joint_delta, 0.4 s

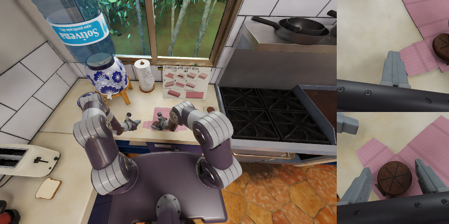R joints -27 41 71 58 152 38 6, 452 82 40, 47 56 -69, 77 -64 0, 78. L joints 25 59 33 93 124 51 -7, 470 222 40, 61 -43 -67, -58 -81 0, 0. Torso joints 901. Base. Camera 14 -1 864, 55 -2 -83, -4 -100 0

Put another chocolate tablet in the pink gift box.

R583377563596538532468500 L499500500500500500500500 B500500500
